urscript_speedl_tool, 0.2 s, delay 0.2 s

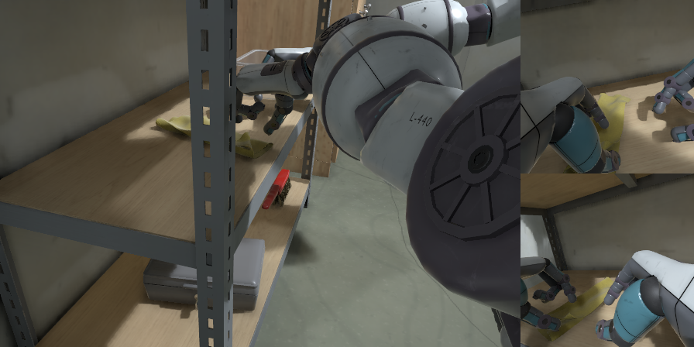R 32 246 842, -36 66 -66, -93 -31 19, 15, tips 21 33 153, 23 83 155, 9 54 93. L -2 260 734, -14 88 45, 96 24 -17, 25, tips 21 -26 153, 22 -90 155, 9 -54 93. Camera 757, 2 45 89, 100 -4 0

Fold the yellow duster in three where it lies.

speedl(in_tool([0.000, 0.000, 0.000, 0.00, 0.00, 0.00]), a=5) # right
rq_move(223) # right
set_thumb([0.000, 0.000, 0.000]) # right
set_index([0.000, 0.000, 0.000]) # right
set_middle([0.000, 0.000, 0.000]) # right
speedl(in_tool([-0.003, -0.010, 0.009, -0.16, -0.04, -0.17]), a=5) # left
rq_move(205) # left
set_thumb([0.000, -0.005, 0.000]) # left
set_index([0.001, 0.006, 0.000]) # left
set_middle([0.000, 0.000, 0.000]) # left
